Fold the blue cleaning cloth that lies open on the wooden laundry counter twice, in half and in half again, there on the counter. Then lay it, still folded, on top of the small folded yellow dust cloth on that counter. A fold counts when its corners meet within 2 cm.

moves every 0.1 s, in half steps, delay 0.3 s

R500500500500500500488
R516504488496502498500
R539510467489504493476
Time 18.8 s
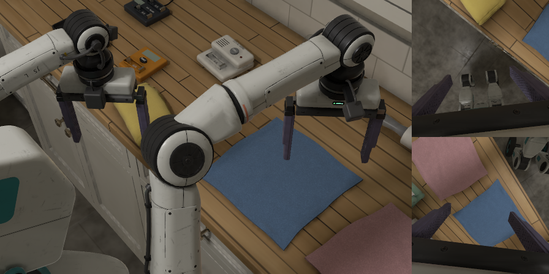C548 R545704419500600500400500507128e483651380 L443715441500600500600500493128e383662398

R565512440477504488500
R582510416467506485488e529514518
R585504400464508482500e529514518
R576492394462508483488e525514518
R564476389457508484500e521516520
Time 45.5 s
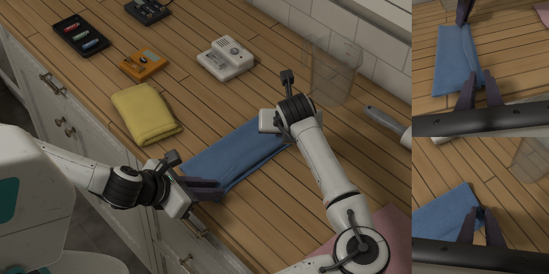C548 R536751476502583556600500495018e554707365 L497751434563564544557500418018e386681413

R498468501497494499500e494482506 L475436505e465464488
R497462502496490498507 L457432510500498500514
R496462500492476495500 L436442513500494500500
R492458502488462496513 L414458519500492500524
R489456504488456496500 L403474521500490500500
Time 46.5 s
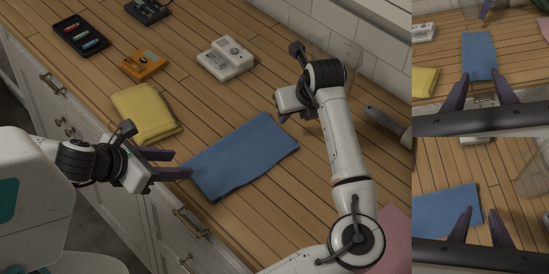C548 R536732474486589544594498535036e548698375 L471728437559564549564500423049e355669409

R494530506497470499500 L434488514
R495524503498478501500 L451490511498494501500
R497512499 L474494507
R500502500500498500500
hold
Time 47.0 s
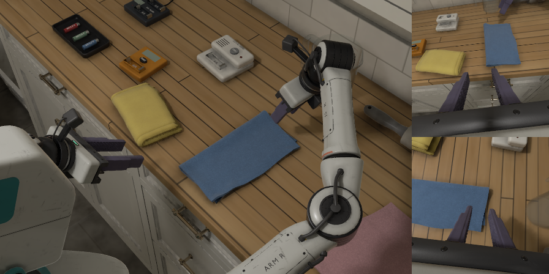C548 R532738478472591532575500566036e543699385 L447725442555564554570500429049e336669405

R500500500 L500500500
hold
R501502497501500502500
R504512488508502505500
R506524475513506511500
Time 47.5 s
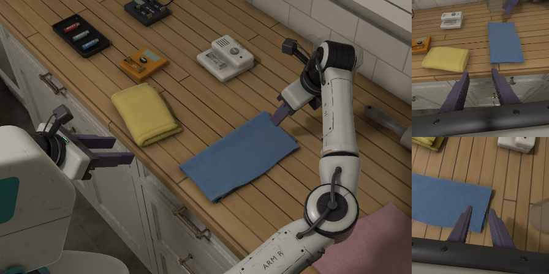C548 R532739478471591531574500567036e543699385 L446725442554564554571500429049e336669404

R509534460523510519500
R509540453528512523500
R507538461521510520500
R502532480515506514500
R499534494
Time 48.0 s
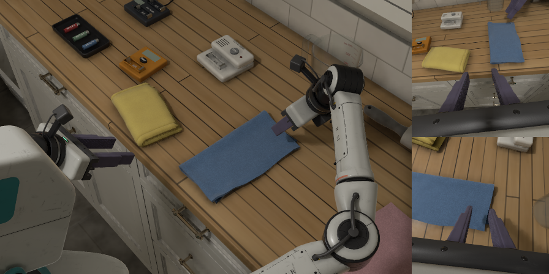C548 R533745471465582545578499563036e555709365 L446725442554564554571500429049e336669404

R501534497502500503500
R500526500
R500518500
R500508500
hold
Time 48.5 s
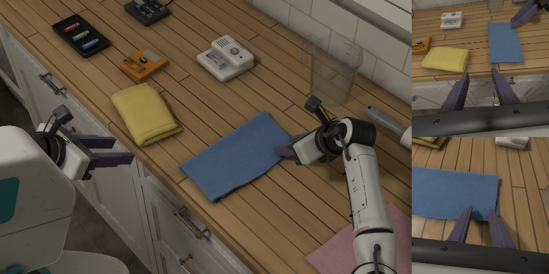C548 R534754467460574554580500560036e557714356 L447725442554564554571500429049e336669404

R501506506
R503504512
R505504516
R504504514
R501504509
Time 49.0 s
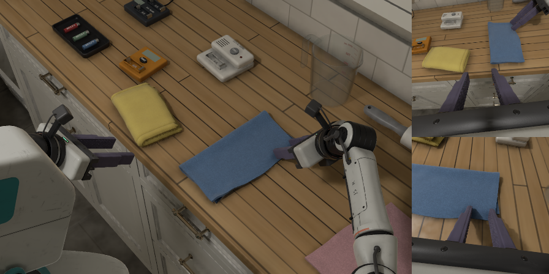C548 R534755468460574554580500560036e557714357 L446725442554564554571500429049e336669404

hold
hold
hold
R501492502
R501480502496500498500
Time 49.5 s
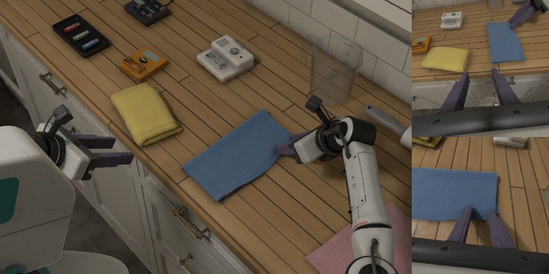C548 R534755470460574554580500560036e557714359 L446725442554564554571500429049e336669404

R500468507489496490500e488474535
R498462513481492484500
R496468524477490481500
R495482531476490479500
R496488528481492484500
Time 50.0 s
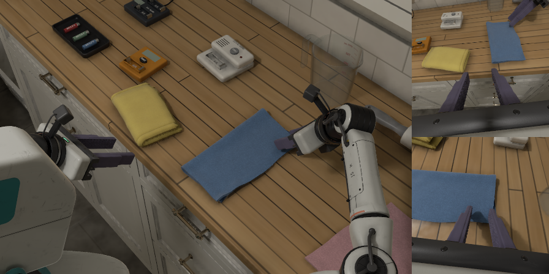C548 R534749472463580547578500562036e554709367 L446725442554564554571500429049e336669404

R497488518487494489500
R500494507494496494500
R499498503
hold
hold
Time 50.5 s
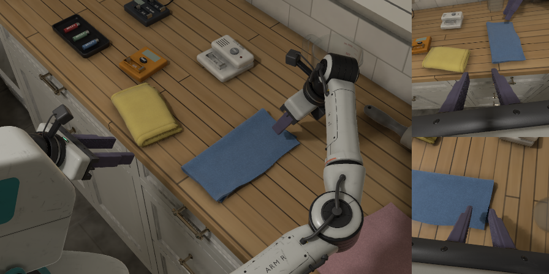C548 R533745477471590531574500568036e544702384 L446725442554564554571500429049e336669404

R494526506
R489552513
R493552511
R498532504
R499518498
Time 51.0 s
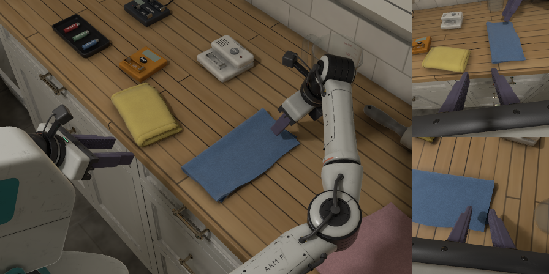C548 R532751479471590531574500568036e544704384 L446725442554564554571500429049e336669404

R502512499
R502508499
hold
hold
R502506499497500499490
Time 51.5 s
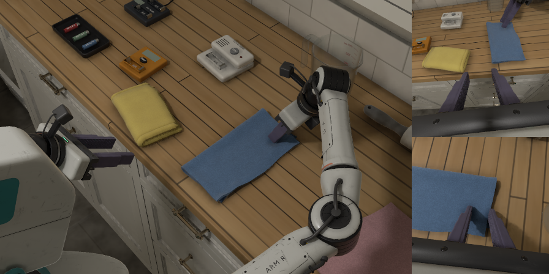C548 R532755479471590532574500568036e545706384 L446725442554564554571500429049e336669404

R502506499497500499490
R500506500499500498490
hold
R502506499500500500490
R502506499500500500490
R503506501499500498490
